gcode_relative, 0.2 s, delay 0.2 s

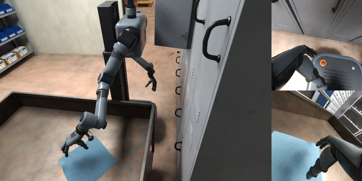R -147 -741 673, -3 -1 -100, -87 -50 3, 92, tips 17 -8 123, 29 101 124, 6 102 124, -13 41 67. L 153 178 442, -32 -65 -69, -65 -38 65, 96, tips 17 13 122, 29 -106 123, 6 -107 125, -18 -107 121. Camera 329 -1198 1501, -19 77 -62, 98 19 -6

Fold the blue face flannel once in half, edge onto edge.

T1 G91 G1 X36.7 Y16.5 Z3.6 A0.3 B-0.2 C7.9 S77.8
T1 M100 (thumb) -0.1 8.2 1.2
T1 M100 (index) -0.2 -4.6 0.9
T1 M100 (middle) 0.0 -4.6 0.5
